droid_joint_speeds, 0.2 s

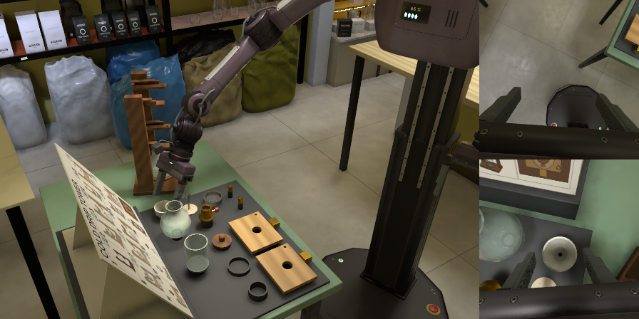R joints 16 49 -37 51 -25 -6 60, 511 -512 65, 50 -3 -87, -6 -100 0, 69. L joints -55 23 -14 144 18 -67 9, 255 198 255, 34 -1 -94, 0 -100 1, 110. Torso joints 898. Base. Camera 1144 289 866, -64 -53 -56, -63 77 0

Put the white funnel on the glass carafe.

[0.19, -0.24, -0.09, -0.46, 0.05, 0.14, -0.19, 0.37, 0.00, 0.00, 0.00, 0.00, 0.00, 0.00, 0.00, 0.00, 0.000, 0.000, 0.000, 0.00]
